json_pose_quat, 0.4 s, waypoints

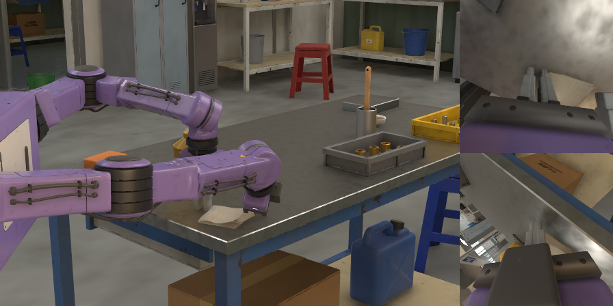R 563 283 841, 7 72 -69, -23 -66 -72, 0. L 437 338 832, -1 0 -100, 96 -29 -1, 12. Camera 504 -1269 1398, 0 96 -27, 100 0 -1
{"right": {"position": [0.563, 0.283, 0.841], "rotation": [0.395, -0.911, 0.119, 0.015], "gripper": 0.000}, "left": {"position": [0.437, 0.338, 0.832], "rotation": [0.003, -0.804, -0.595, 0.001], "gripper": 0.012}}

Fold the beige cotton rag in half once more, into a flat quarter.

{"right": {"position": [0.551, 0.287, 0.840], "rotation": [0.394, -0.910, 0.130, 0.015]}}
